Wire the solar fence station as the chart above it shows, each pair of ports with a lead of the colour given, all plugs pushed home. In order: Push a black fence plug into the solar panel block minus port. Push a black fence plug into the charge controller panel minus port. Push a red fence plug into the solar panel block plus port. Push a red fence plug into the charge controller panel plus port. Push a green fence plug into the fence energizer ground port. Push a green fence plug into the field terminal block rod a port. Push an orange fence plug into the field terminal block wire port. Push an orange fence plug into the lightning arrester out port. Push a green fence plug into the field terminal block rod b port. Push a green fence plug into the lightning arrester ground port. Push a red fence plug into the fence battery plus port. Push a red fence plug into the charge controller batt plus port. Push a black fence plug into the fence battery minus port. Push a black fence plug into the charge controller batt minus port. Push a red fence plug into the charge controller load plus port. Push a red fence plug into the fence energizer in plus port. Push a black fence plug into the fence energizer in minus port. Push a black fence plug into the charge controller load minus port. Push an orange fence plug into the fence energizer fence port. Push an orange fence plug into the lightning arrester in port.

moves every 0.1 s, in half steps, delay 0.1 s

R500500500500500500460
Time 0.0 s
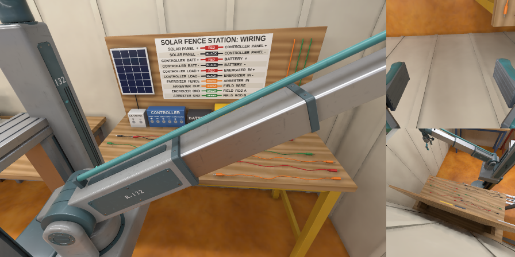C533 R636560336500600500513500599096e613514335

R484506510500494500460
R457514526500486497460
R426522545500476497460
R400528560500468494460
R387532570500462494466
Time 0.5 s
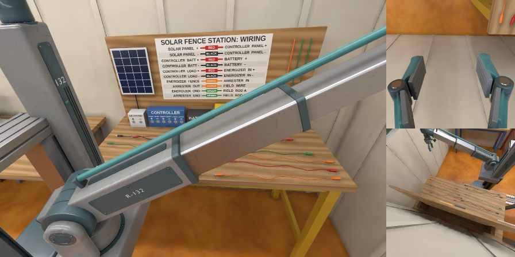C533 R629562340502600500504500600054e607515338

R382536576500460494500
R380540577501460496500
R379542576501460496500
R380542574501460496500
R382540576501458496500
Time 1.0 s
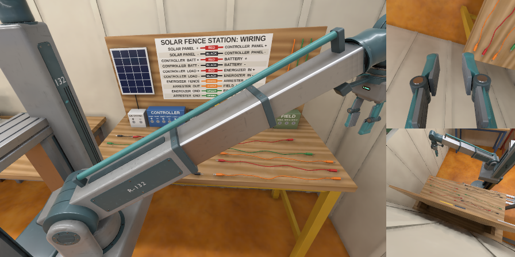C533 R605570356506600501477500597027e582523350

R383540574503458497500
R383538574503458497500
R381538573504458495500
R378538570504460495500
R377536569504460495500
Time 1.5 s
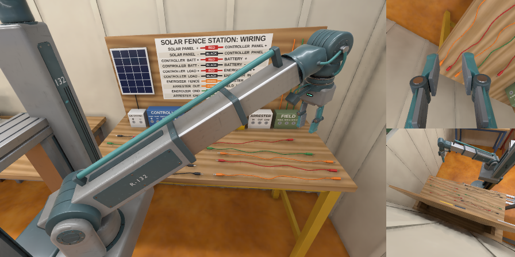C533 R581578371508600504449501586027e557532362

R377534569504458498500
R376534571504458498500
R376536573505458497500
R377540575505458497500
R379542576505458497500
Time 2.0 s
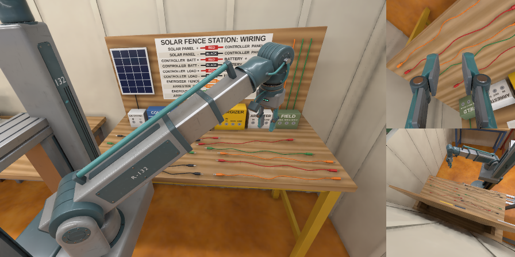C533 R556585385509599509427500568027e533539371

R379542576504458498500
R379540576504458498500
R379538573506460500500
R379536573507460498500
R379536573507458498500
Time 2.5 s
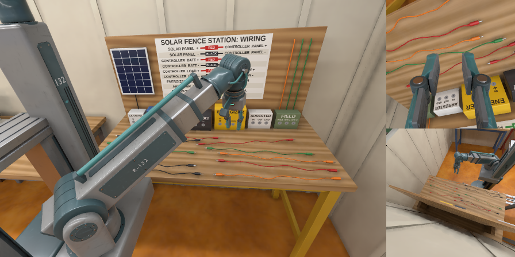C533 R534592399508599514411500547027e510548380

R379536573506458500500
R379538576506458500500
R380536577506458500500
R380538577507458501500
R380538574507458501500
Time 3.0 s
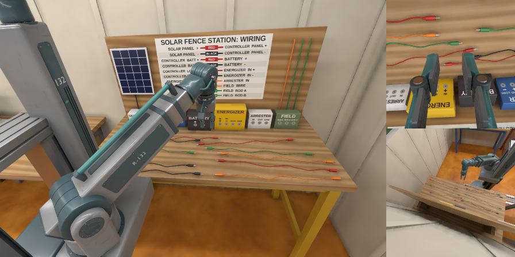C533 R507601416504598520401501516027e490555389

R379538573507458501500
R377536572507458501500
R379536573506458502500
R380538577506458502500
R381538580506458502500
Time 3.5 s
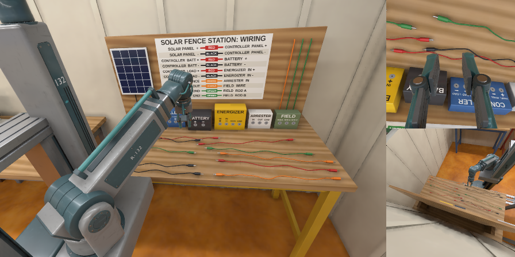C533 R482608431497597524401501487027e472562398

R378538577506458502500
R376538571506458502500
R374540566505458504500
R372542562506458505500
R371542564506458505500
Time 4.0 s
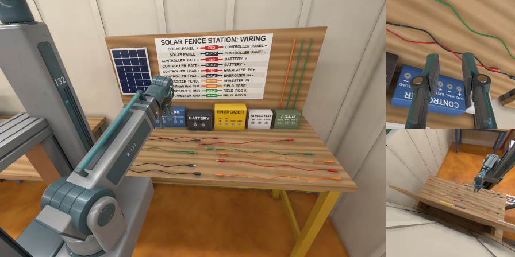C533 R457616446489596525409500458027e456569409

R372542565506458505500
R375540568505458504500
R377538572505458504500
R377536575505458504500
R377536575505458507500
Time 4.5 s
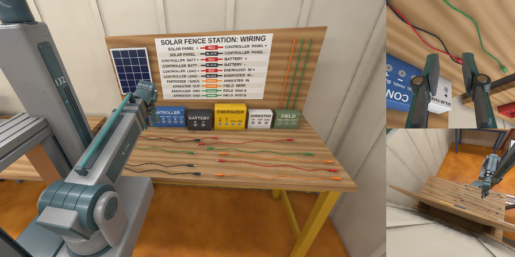C533 R432625460480595523425500434027e440576421

R377538575505460507500
R380540574505460507500
R380542574503458505500
R380542574503458505500
R380546574503458505500
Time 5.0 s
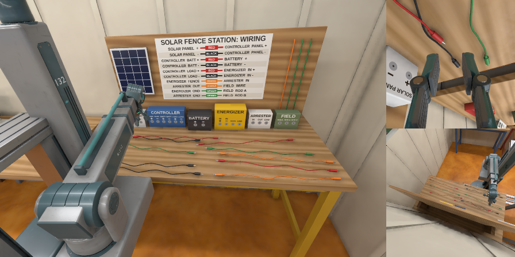C533 R407633475470594518447500415027e424583437

R383554574502458504500
R388564571502456504500
R403566562500458503500
R422562549500464503500
R448544534500474503500
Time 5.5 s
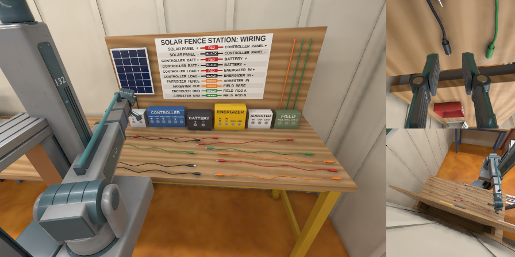C533 R384644489464593509475500403027e408592456

R472526518
R489510509500494500500
hold
R499500502
hold
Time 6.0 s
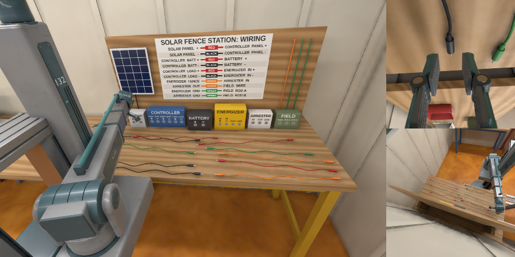C533 R379649492463593506484500401027e403597463

R497504500
R489522501500498500500
R480538502500496500500
R479548503
R483546501500496500500
R492538501
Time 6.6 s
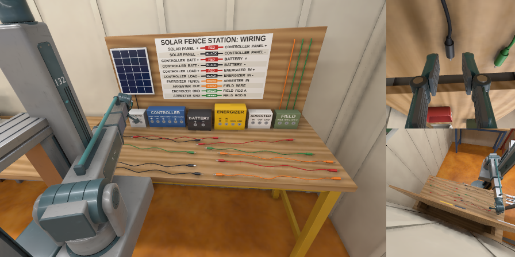C533 R377653492463593505485500401027e401601464

R497528500
R500518500
R500510500
hold
R500500500500500500473
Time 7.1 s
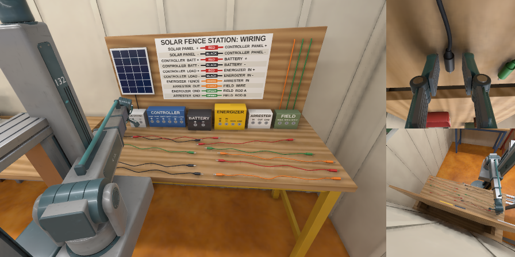C533 R376659492463593505486500401027e400606464

R500500500
hold
hold
hold
hold
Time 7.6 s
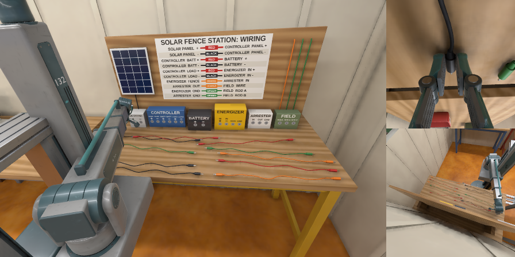C533 R376659492463593505486500401012e400606464

hold
hold
hold
hold
R506468502500510500500
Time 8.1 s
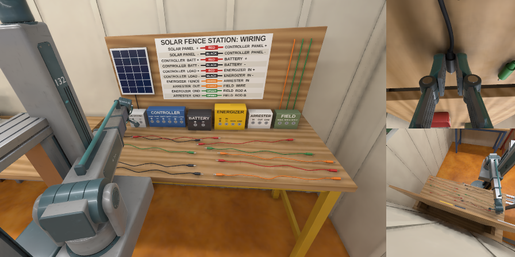C533 R376659492463593505486500401011e400606464

R512438502500520500500
R522418502500534500500
R526418503500542500500
R530440504500548500500
R531462503500550500500
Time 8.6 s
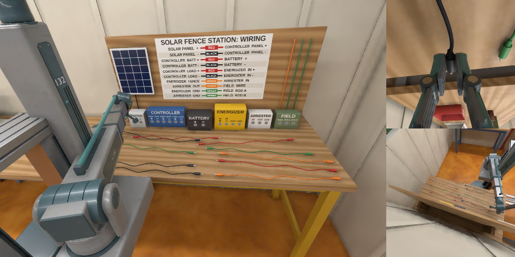C533 R379648493464593510471500404011e402597462

R531482500500552500500
R533492499500552500500
R533496499500552500500
R534498500501552498500
R533500499501552498500
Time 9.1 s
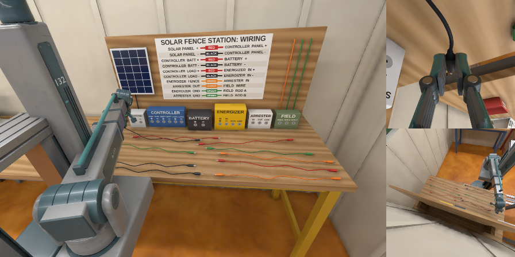C533 R385643493470593522439499421011e405593455

R534500497501552498500
R534498497500552500500
R534496497500552500500
R533496499500552500500
R533496499500552500500
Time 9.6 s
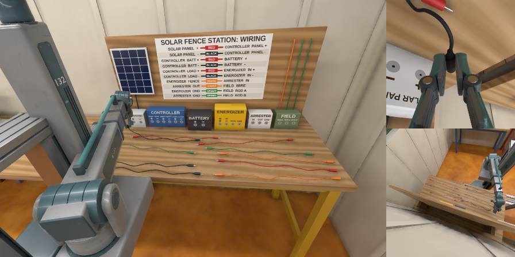C533 R392643492480593532415500448011e406592449

R533498499500552500500
R533500501500552500500
R532506511501552498500
R530512523501550498500
R523522541500546500500
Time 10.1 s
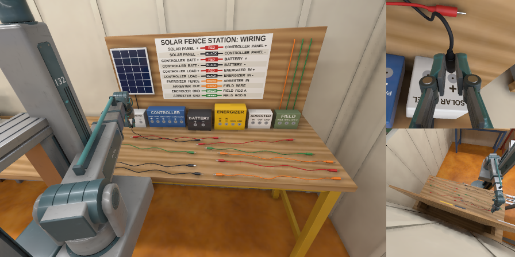C533 R399643492493593537402500482011e405592447

R519530552500542500500
R512532554500532500500
R508528546501524498500
R504518529
hold
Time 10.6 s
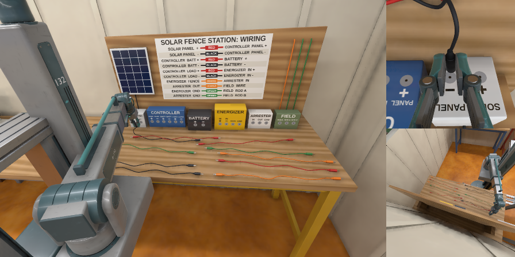C533 R402648501503593537400500509011e403596456

hold
hold
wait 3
R500502506
R501504511
R501504514
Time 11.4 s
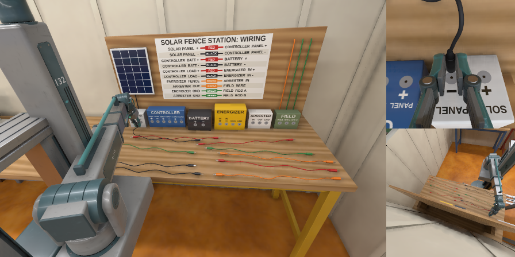C533 R403649503505592538401500512011e403598457

R501502514
R501500514
R501500514
R501500517
R501500517
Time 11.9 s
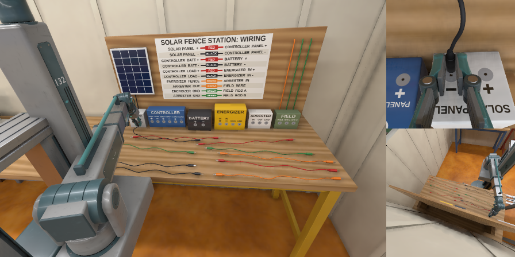C533 R403650507505592538401500512011e403598460

hold
hold
R499500504
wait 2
R499500510
R500500516
